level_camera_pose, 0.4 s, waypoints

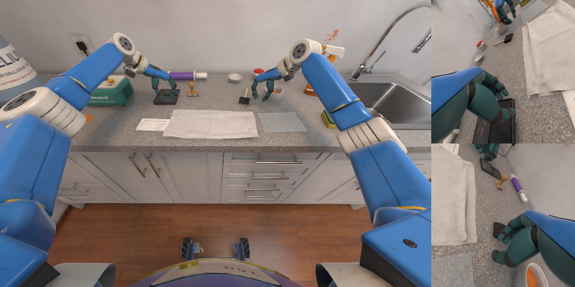R 201 351 583, 0 100 0, -74 0 67, 24, tips 16 28 123, 21 65 124, 4 69 125. L -225 351 602, 0 100 0, -88 0 -48, 30, tips 15 -25 124, 21 -69 125, 4 -70 125. Base. Head 0 49. Camera 1325, 0 75 66, 100 0 0
R550588396500600500426500567024t500500500i500500500m500500500 L444588400500600500412500452030t500500500i500500500m500500500 B500500500 E500500

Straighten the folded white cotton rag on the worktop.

R541589388500600500463499593027t499498501i500502501
